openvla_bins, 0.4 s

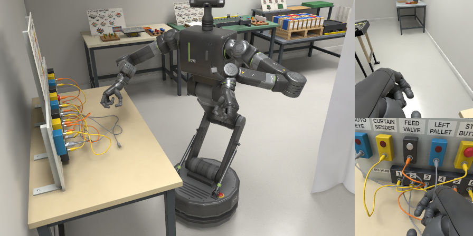R -326 -47 1557, 15 99 -8, -97 13 -21, 12, tips 17 28 106, 17 66 108, 7 44 74, -10 40 66, -21 39 60. L 176 4 1326, -48 86 16, -47 -41 78, 12, tips 17 -28 106, 17 -66 108, 7 -44 74, -10 -40 66, -21 -39 60. Base. Camera 880, -2 -88 -48

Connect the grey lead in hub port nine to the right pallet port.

137 186 125 128 117 122 33 128 128 128 128 128 128 128 128 128 128 128 128 128 128 128 128 129 128 128 128 128 32 128 128 128 128 128 128 128 128 128 128 128 128 128 128 128 128 128 128
